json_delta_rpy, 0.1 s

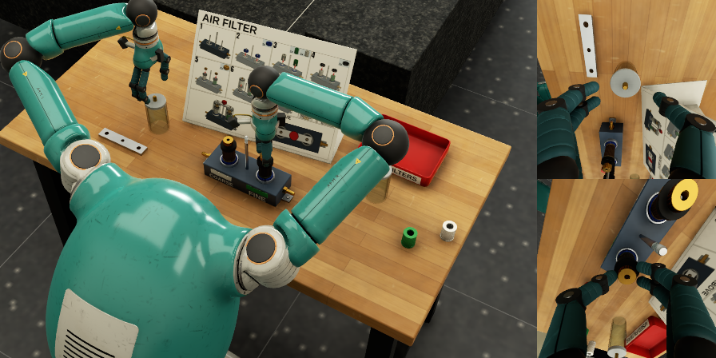R 395 -45 967, 0 0 -100, 82 57 0, 26, tips 0 -22 145, 12 21 146, -12 22 146. L 437 307 988, 0 0 -100, 100 0 0, 74, tips 0 46 145, 12 -45 146, -12 -45 146. Base. Camera -653 -660 2337, 55 32 -77, 50 -86 0

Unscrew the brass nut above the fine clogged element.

{"right": {"position": {"x": -0.3, "y": 0.6, "z": 0.2}, "rotation": {"roll": 0.0, "pitch": 0.0, "yaw": -12.8}, "grip": 0.26, "thumb": {"thumb_x": 0.0, "thumb_y": 1.2, "thumb_z": 0.0}}}
